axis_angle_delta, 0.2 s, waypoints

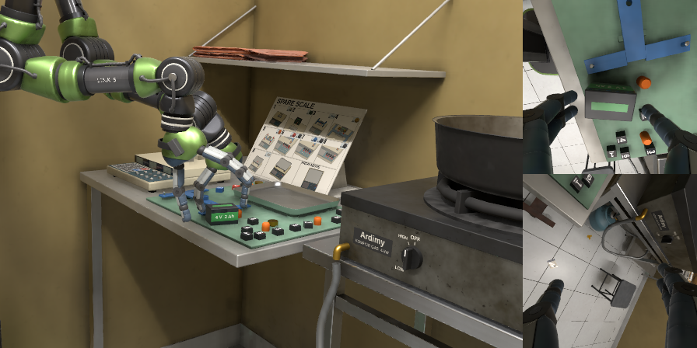R 336 -399 147, 48 -34 -81, 66 -47 58, 126, tips 0 -75 146, 12 74 147, -12 74 147. L 446 -147 56, 0 0 -100, 100 -5 0, 90, tips 0 54 145, 12 -53 146, -12 -53 146. Base. Camera -22 -1377 423, 41 89 -21, 91 -41 5

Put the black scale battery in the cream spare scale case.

right position: 0.0 0.0 0.0; rotation: -0.96 -0.28 -0.02 0.1; thumb: 0.0 0.0 0.0; index: 0.0 0.0 0.0; middle: 0.0 0.0 0.0
left position: -0.1 0.0 -0.4; gripper: 9.0; thumb: 0.0 0.0 0.0; index: 0.0 0.0 0.0; middle: 0.0 0.0 0.0
base: 0.0 0.0 0.0
